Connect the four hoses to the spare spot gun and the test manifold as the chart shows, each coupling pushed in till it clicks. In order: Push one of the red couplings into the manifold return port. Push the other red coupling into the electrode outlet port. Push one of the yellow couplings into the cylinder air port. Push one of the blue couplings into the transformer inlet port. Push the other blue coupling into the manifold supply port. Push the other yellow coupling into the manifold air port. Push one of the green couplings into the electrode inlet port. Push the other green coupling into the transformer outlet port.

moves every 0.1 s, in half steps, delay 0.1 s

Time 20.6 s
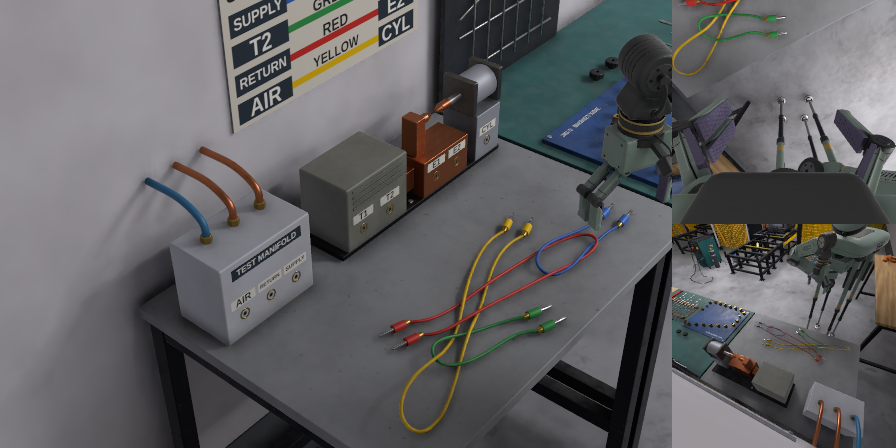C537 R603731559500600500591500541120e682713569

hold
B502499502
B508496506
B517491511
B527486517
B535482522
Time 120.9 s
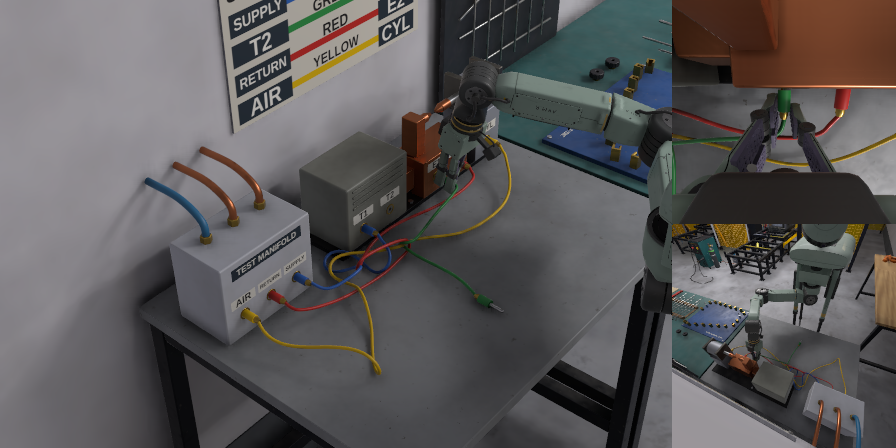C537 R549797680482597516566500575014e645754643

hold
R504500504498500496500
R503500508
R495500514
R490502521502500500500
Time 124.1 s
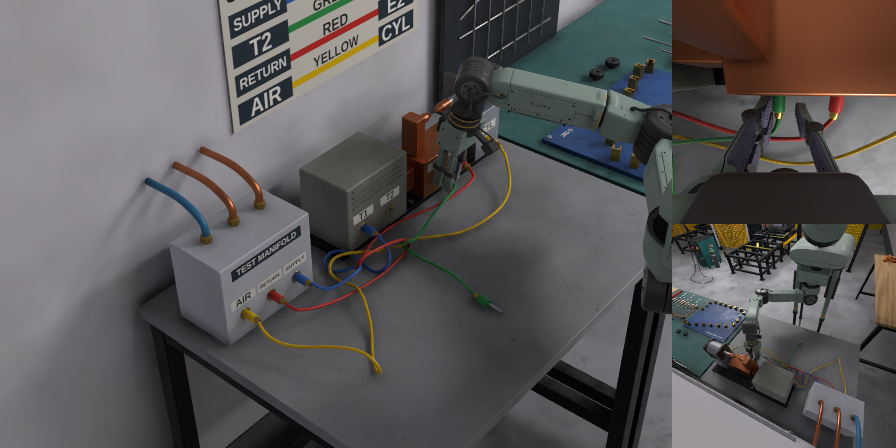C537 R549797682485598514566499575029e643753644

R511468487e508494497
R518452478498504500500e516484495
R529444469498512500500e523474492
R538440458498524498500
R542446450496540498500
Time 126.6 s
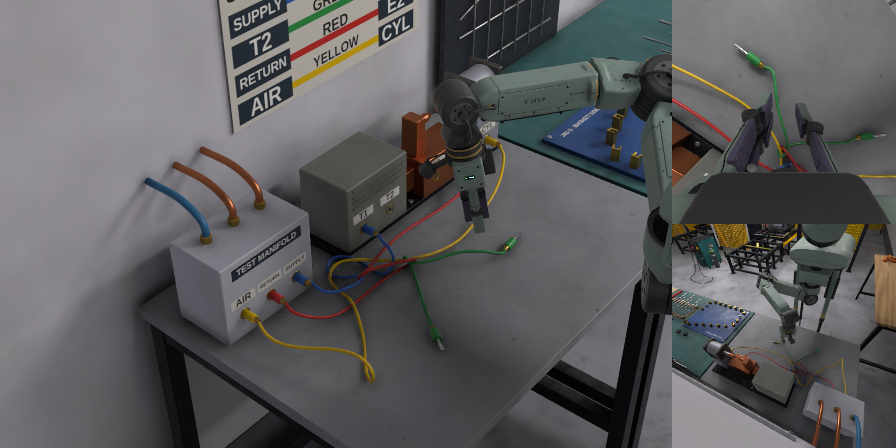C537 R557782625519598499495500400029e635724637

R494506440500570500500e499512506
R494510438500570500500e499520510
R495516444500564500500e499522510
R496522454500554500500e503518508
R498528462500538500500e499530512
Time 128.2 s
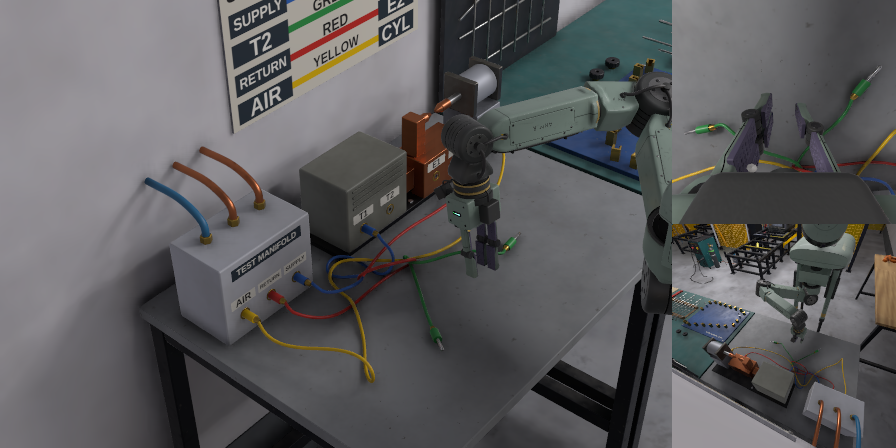C537 R557791605512598487427500432029e635735641

R519488536500448500500
R522488538500440500500
R522488540500436500500e516490495
R522488540502434498500e515482493
R520488538502434498500e517476490
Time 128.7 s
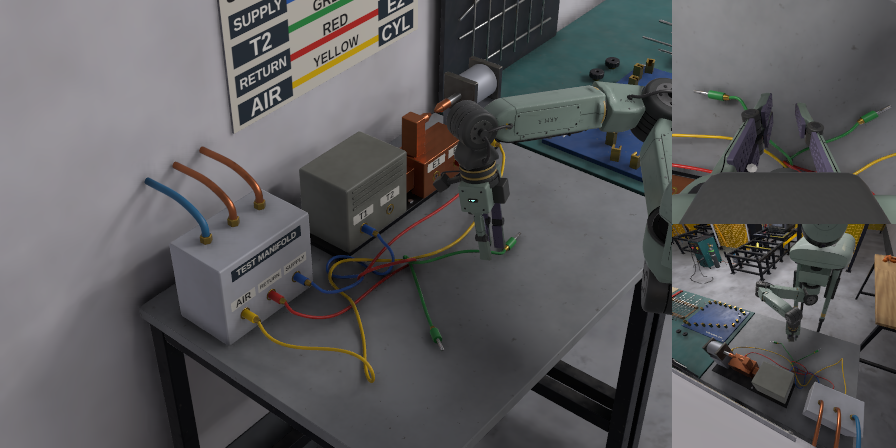C537 R561788614516598493464499407029e639737641

R519490536500436500500e519480490
R520490538500434500500e522492494
R522490538500432500500e520504496
R520494538500436500500e527490489
R520496540500434500500e531490489
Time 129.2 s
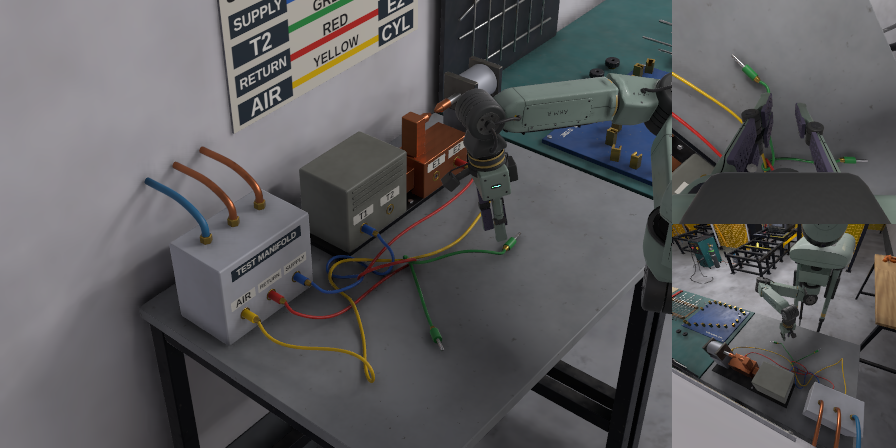C537 R567785624518598503522499402029e644734639

R522500540502434500500e531504493
R520508538500436500500e535498489
R517518533500444500500e533498489
R515526527502452500500
R510530517500468500500
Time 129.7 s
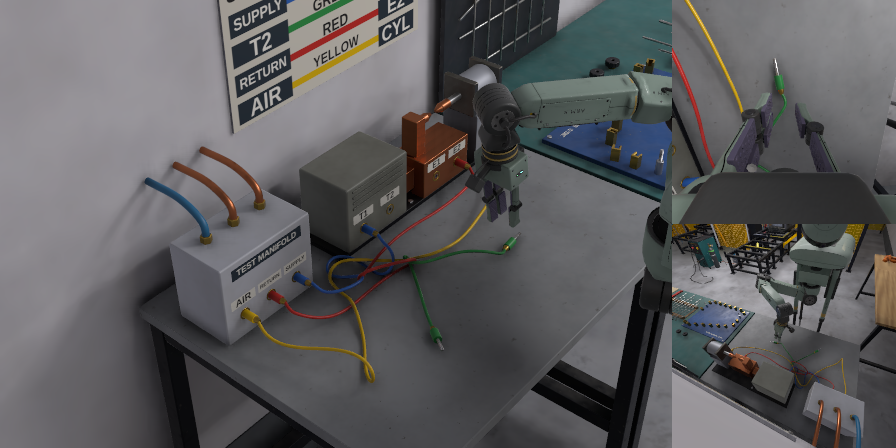C537 R572786635513598512571499429029e653733637

R507528513500482500500
R505516508
R502506504502498500500
hold
hold
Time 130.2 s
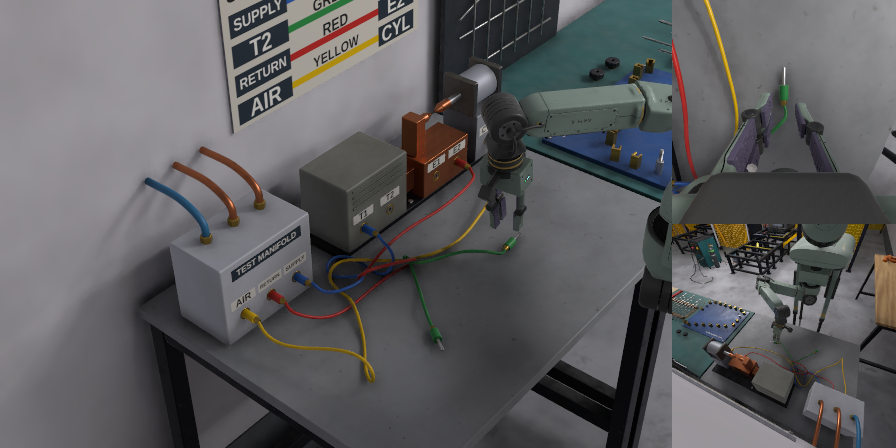C537 R573791638511598515581500442029e656737637

R500514500
R500530500
R500548500502500498500
R500556500
R500552498502500500500
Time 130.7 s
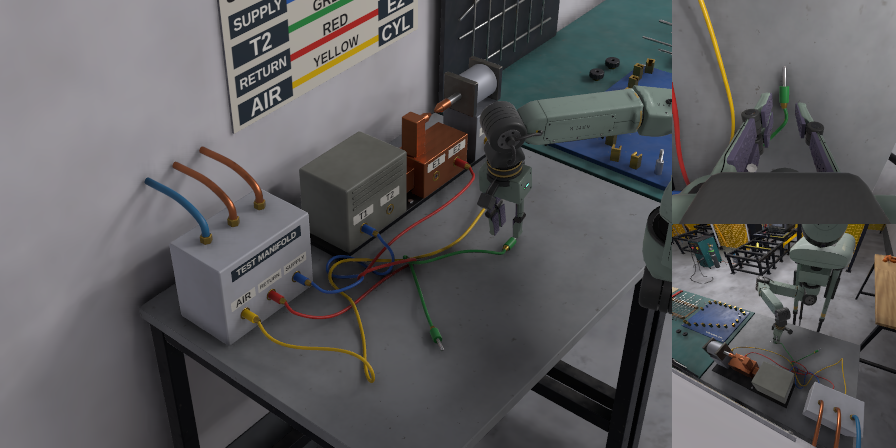C537 R573797638512598515581499442029e656739638

R500540500
R500524500
R500512500
hold
R500502500
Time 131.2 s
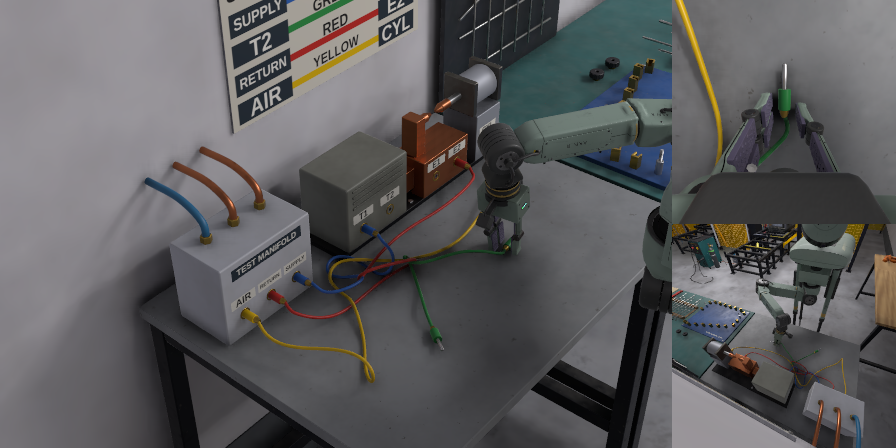C537 R573806638512598516581500442029e656743639

R500500500500500500471
hold
hold
hold
hold
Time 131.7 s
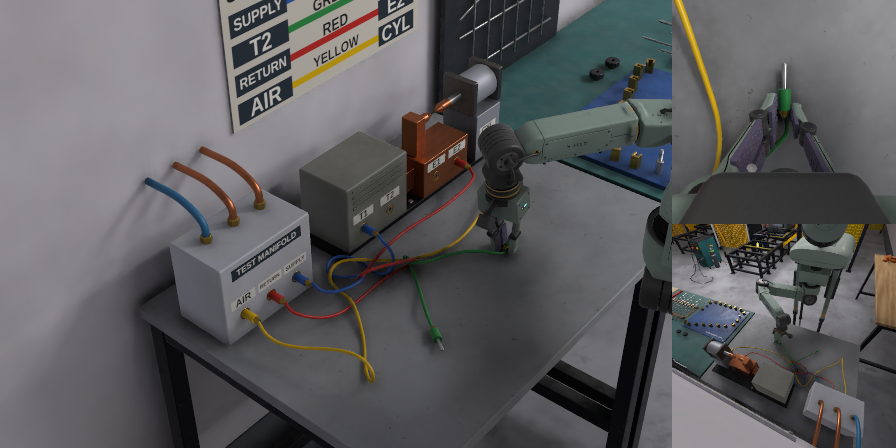C537 R573806638512598516581500442015e656743639

hold
hold
hold
hold
R500490500
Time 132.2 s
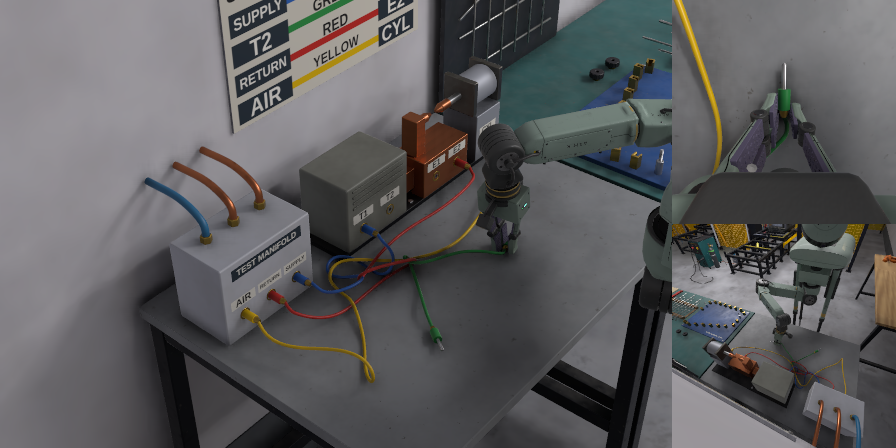C537 R573806638512598516581500442014e656743639

R500478500
R500456500
R498438500
R500428500
R500432500
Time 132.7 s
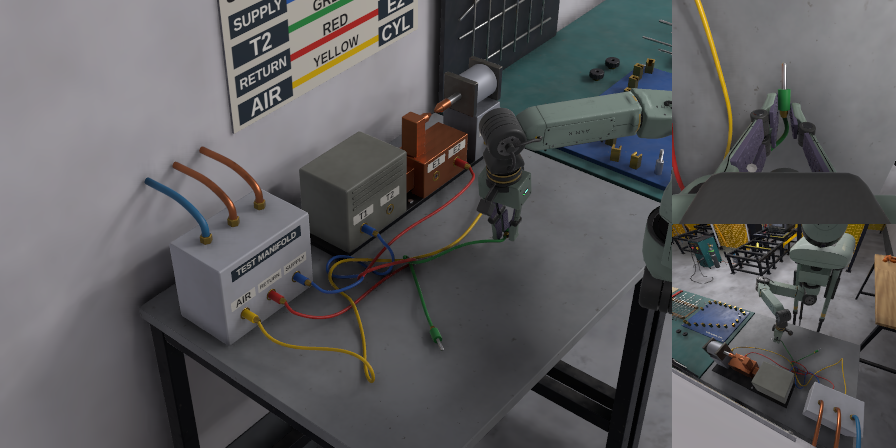C537 R573796637512598516581500442014e656739638

R500458500
hold
hold
hold
R510502517500488498500
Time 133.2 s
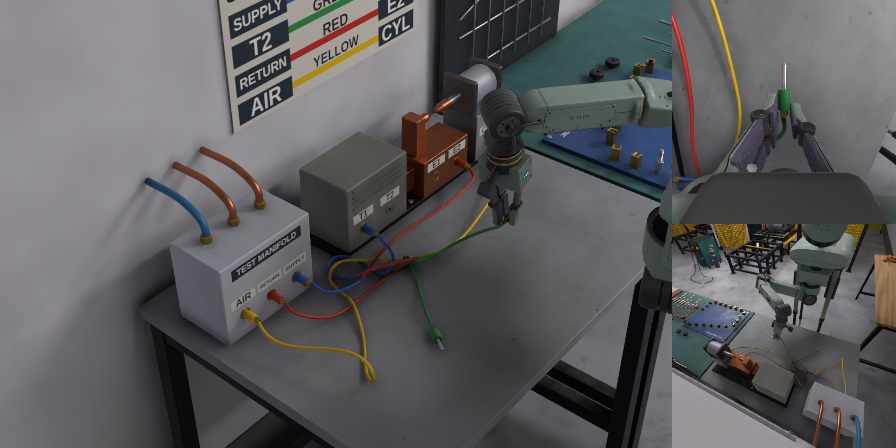C537 R573789637512598516581500442014e655735637

R515504535500472498500
R519506552500456500500
R517506559500446500500
R516506565500438500500
R512504565502434500500
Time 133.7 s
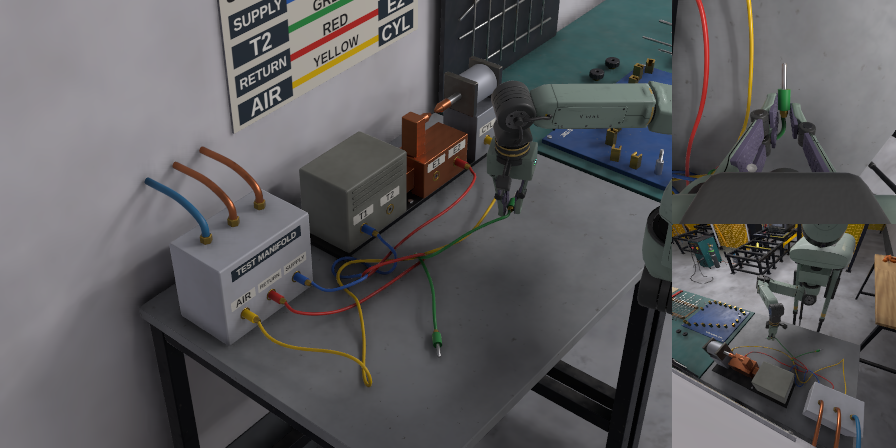C537 R576790648506598518596499471014e661740636

R504504566502432500500
R494502563502432500500
R477504558502432498500
R467508551502432498500
R455514538502432500500
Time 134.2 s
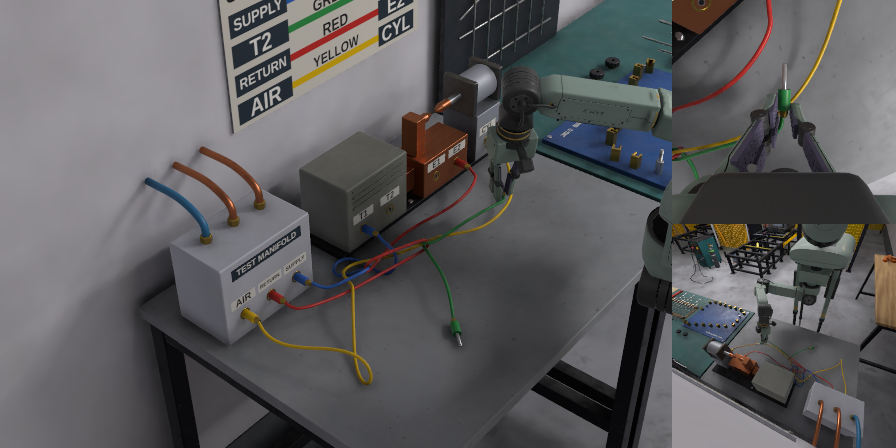C537 R573791663494598518595500530014e665747636

R449518531502434500500
R450518529502442500500
R457516532502454500500
R465512531502470500500
R471510529502484500500
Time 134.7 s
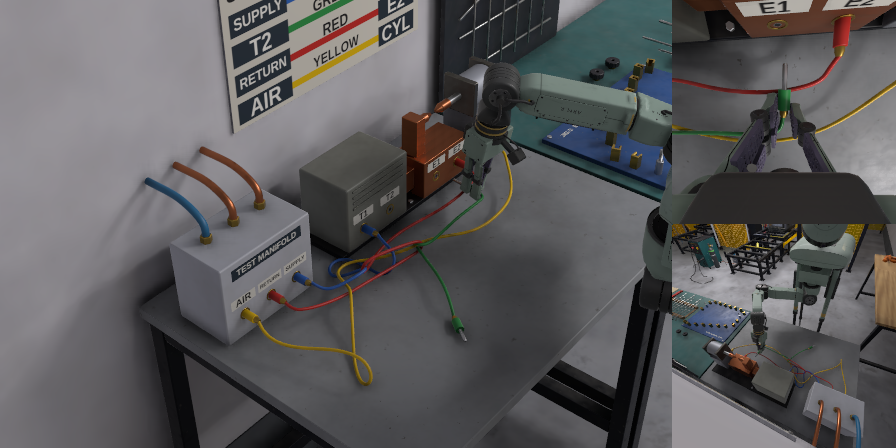C537 R560795671486598513570500572014e656753641

R482506520
hold
hold
hold
R497502508500496498500
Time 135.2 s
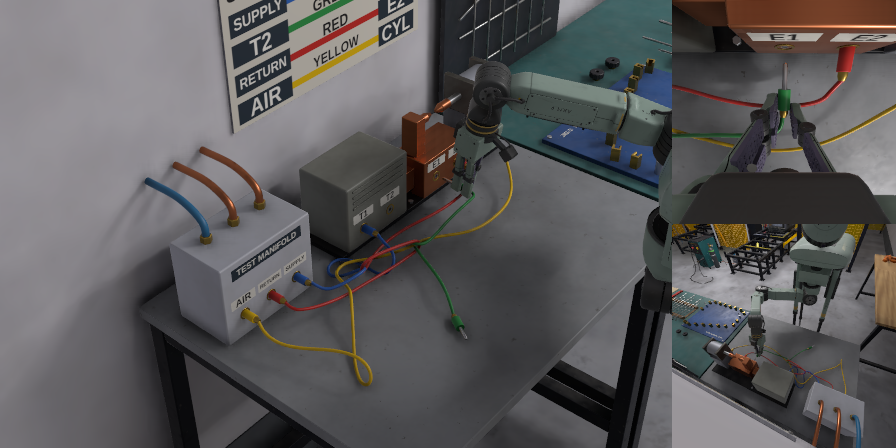C537 R557796673485598513567500575014e652753642

R491502515500494498500
R489502515
R489500513
R491500513
R491500515
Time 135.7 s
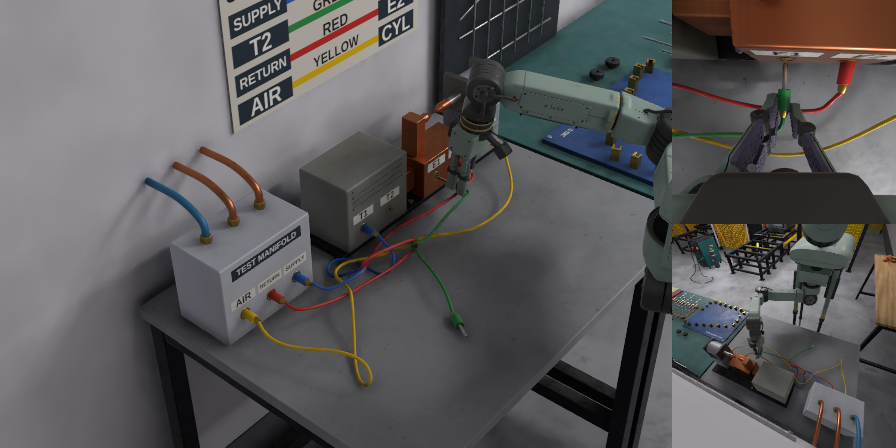C537 R554796676486598512565500576014e648753643

R486500519502500500500
R482500522
R480502524504500502500
R478502526
R478502526506500503500
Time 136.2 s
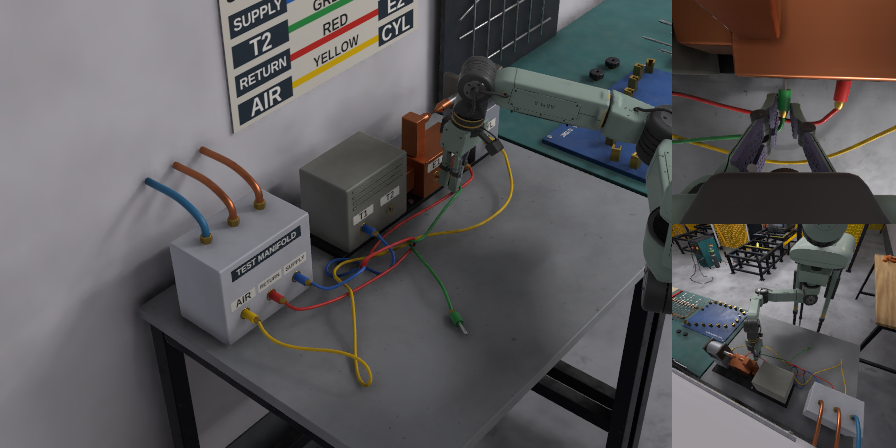C537 R551796679486598512564500576015e644753643

R478502526
R482502524
R486502519
R495502511
R501502506502500502500
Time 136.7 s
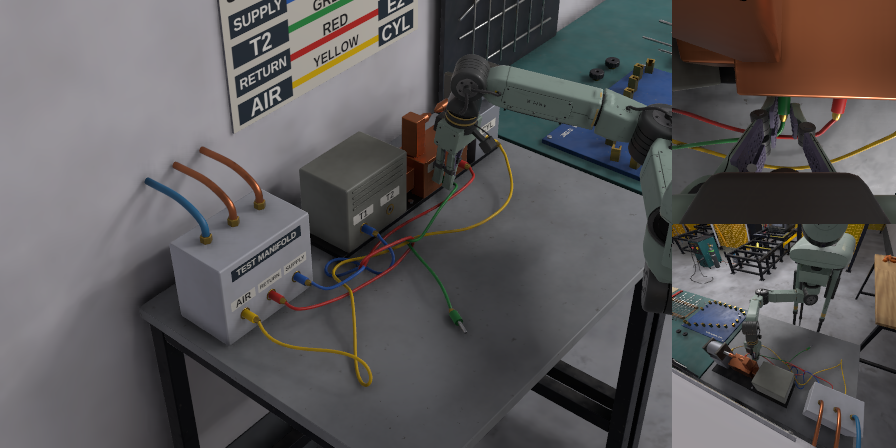C537 R548796681486598513564499577015e640753644

hold
hold
hold
R501502506502502502510
R501502506502502502509
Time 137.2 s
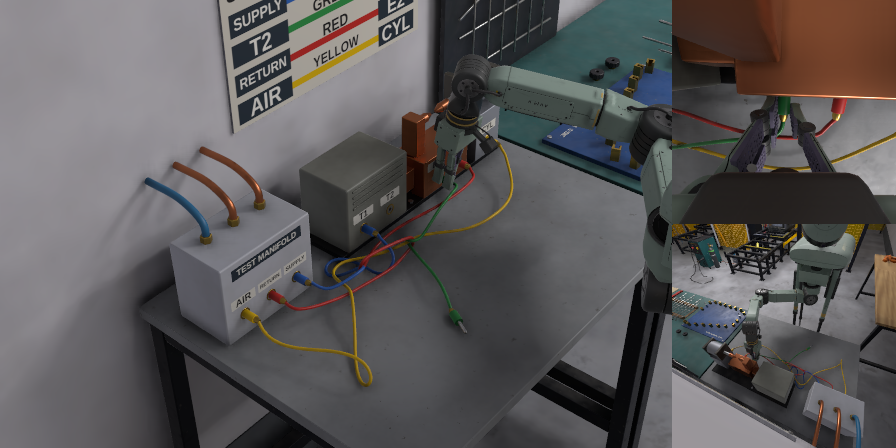C537 R548796681485598513564500577015e641753644

hold
hold
R498502498
R503508494502502502500e512512499
R509514491505504506500
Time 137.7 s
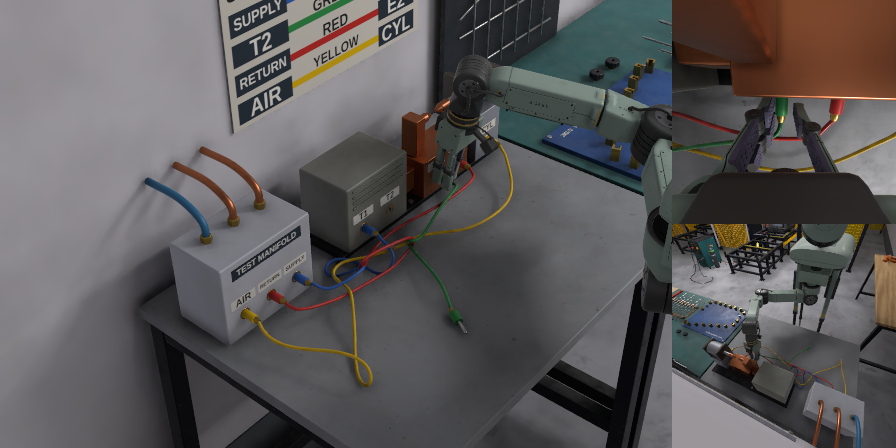C537 R548796682485598514565499576024e642753644

R507510493505504506500
hold
R500500498
R500502498500500500476
hold
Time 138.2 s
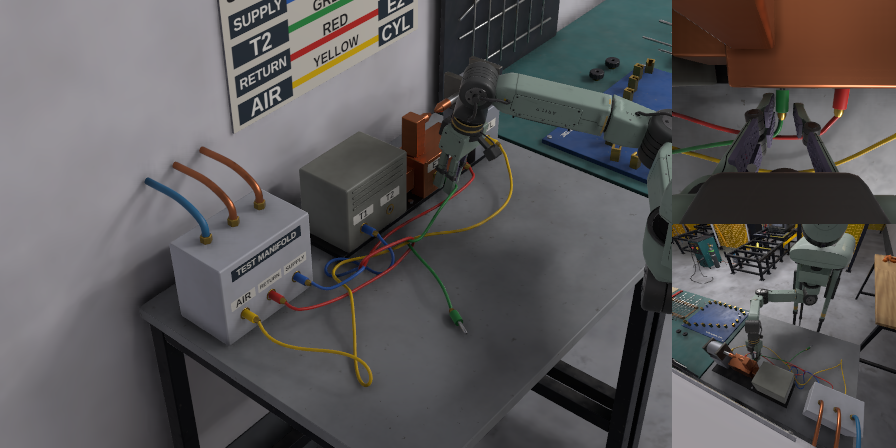C537 R549798681482597517566499575024e645755643

hold
hold
hold
hold
hold
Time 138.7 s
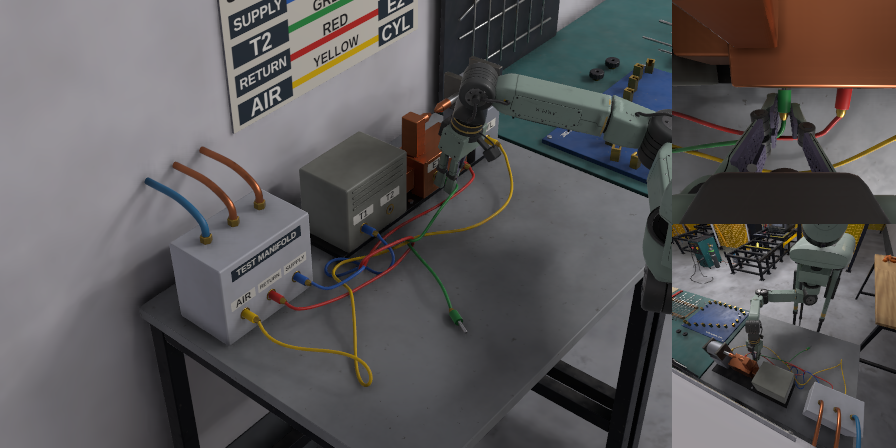C537 R549798680482597517566500575014e645755643

hold
hold
hold
hold
hold
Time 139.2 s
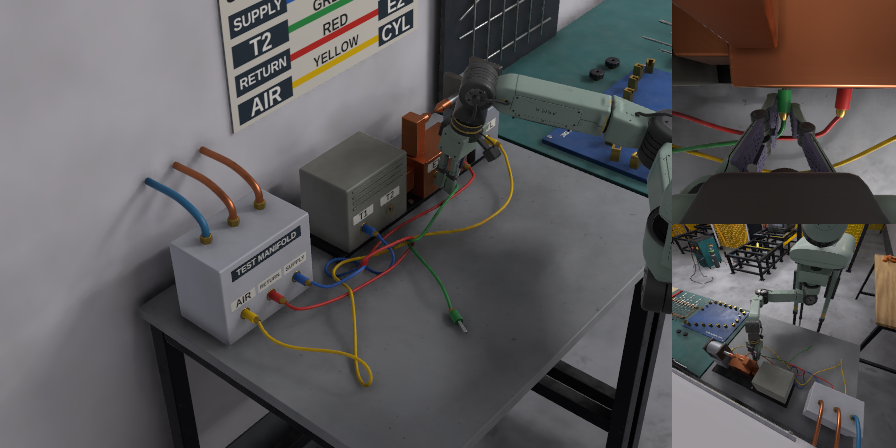C537 R549798680482597517566500575014e645755644

hold
R499500506
R495500511502504500500
R489500513502506502500
R486500517504504504500
R484500520
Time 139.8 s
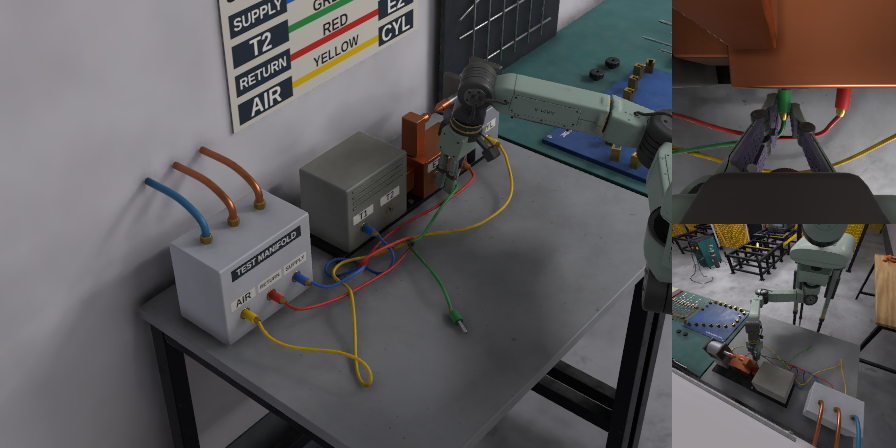C537 R549798680483597517567499574014e644755644

R484500520505500506500
R486500519
R489500515504502504500
R495500509
R500500504502502502500
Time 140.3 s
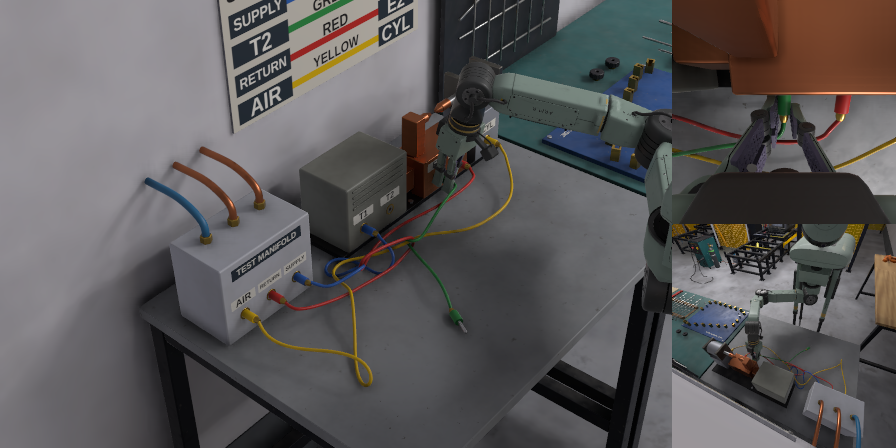C537 R548798681482597517567499574014e644755644

hold
R500500504500502500500
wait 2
R501500506500500500500
R499500506500496502500
R495500511502494502500
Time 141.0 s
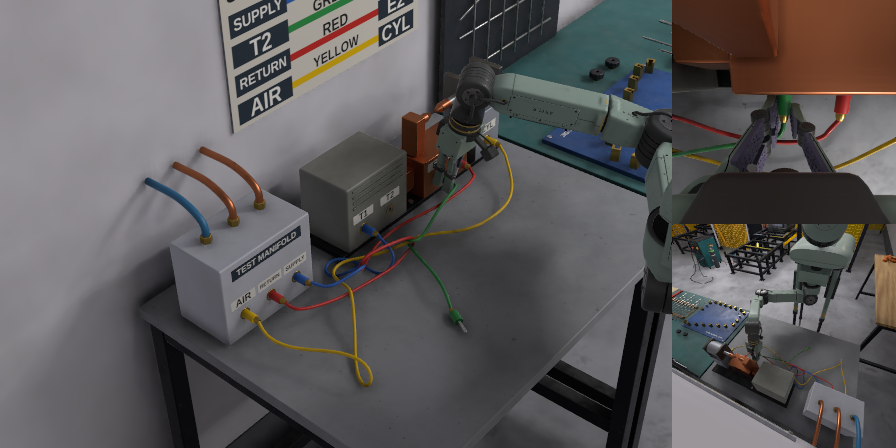C537 R548798681482597517566499575014e644755644

R493500513
R491500515
R491500515504500504500
R493500513
hold
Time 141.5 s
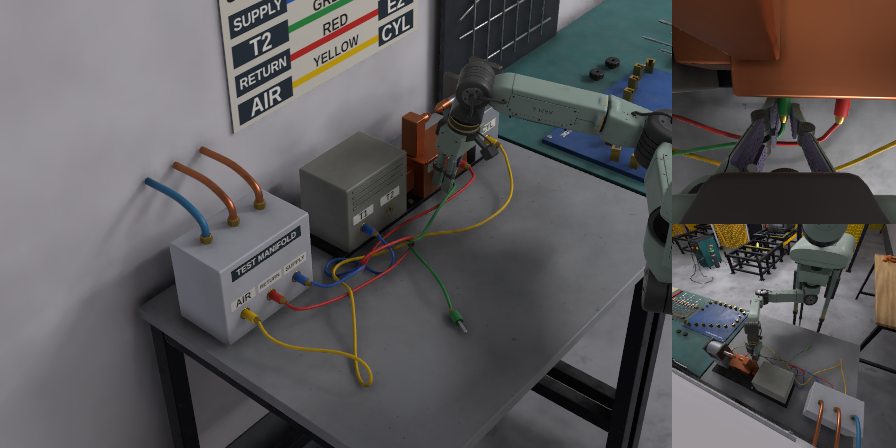C537 R548798682481597517565499576014e643755644

hold
R497500508502500502500
R501500506500500500500
R504498504
R506498501
hold
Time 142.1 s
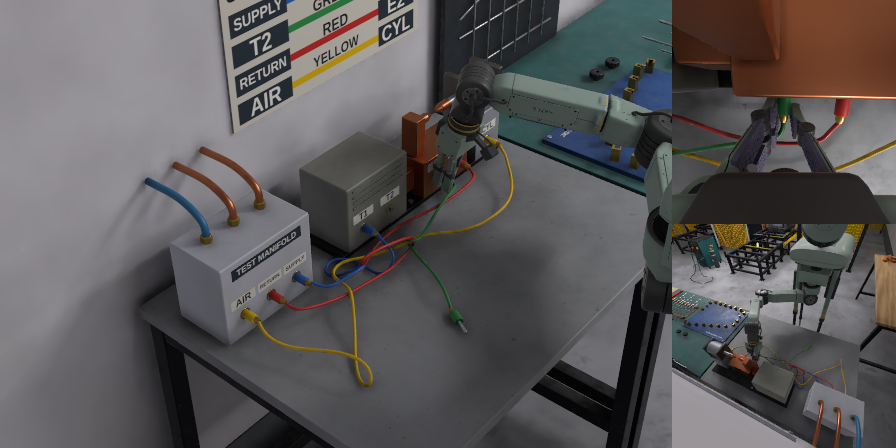C537 R548798682481597517565499576014e644755644

hold
R504498502500500500516
hold
hold
hold
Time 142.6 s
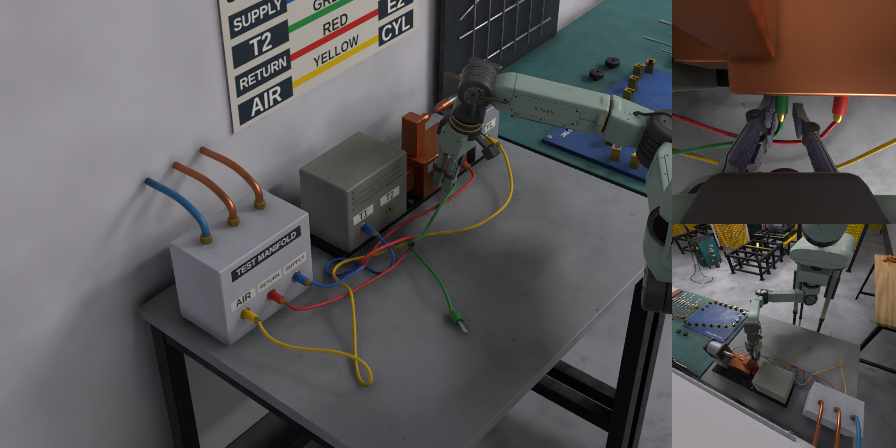C537 R549798682481597517566500576026e644755644

R500496500
R502476498
R504454496
R509436491500504498500
R515432485500512498500
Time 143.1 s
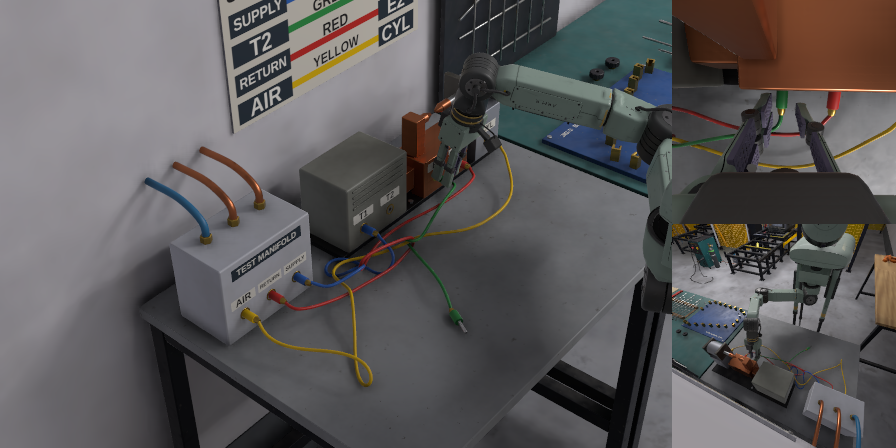C537 R549791681481597517566499576030e644753643

R524446478500528500500
R531466469500542500500
R530480457498558500500
R523486446498566500500e505478493
R513494441498572498500e495474494
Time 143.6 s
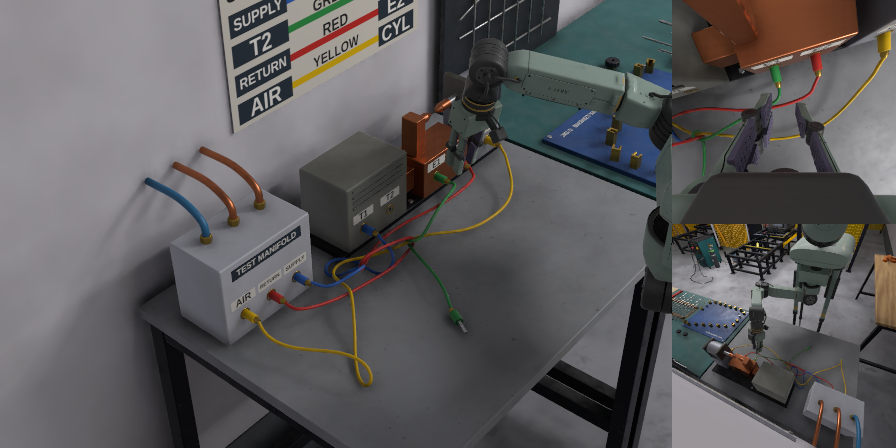C537 R556781673488597522588500548030e648744641

R505498441498572498500e482472498
R498500440496574500500
R494500440496572500500
R493502444496572500500
R491500447498572500500
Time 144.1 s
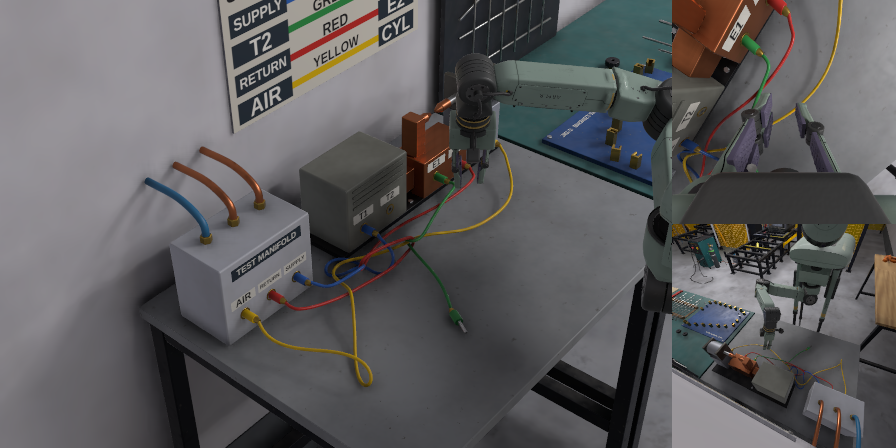C537 R556780656505597522598500480030e643736640

R491500445498572500500
R491500445498572502500
R491502447498572502500
R491502447498574502500
R489502449498572502500
